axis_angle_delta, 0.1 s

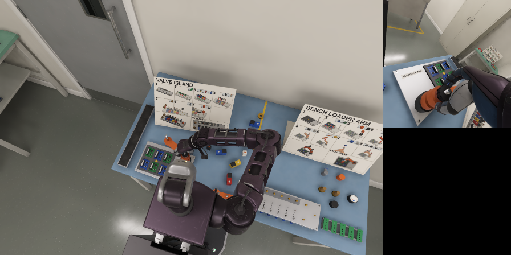R 320 95 956, 0 0 -100, -34 94 0, 42, tips 13 12 104, 20 67 105, 5 67 105, -8 34 56, -18 33 50. Base. Camera -8 -71 2076, 39 14 -91, 27 -96 -3

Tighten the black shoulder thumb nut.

position: 0.0 0.0 0.1; rotation: 0.01 0.01 1.00 5.5; gripper: 4.3; thumb: -0.1 0.0 0.0; index: 0.0 0.0 0.0; middle: 0.0 0.0 0.0; little: 0.0 0.0 0.0
base: 0.0 0.0 0.0
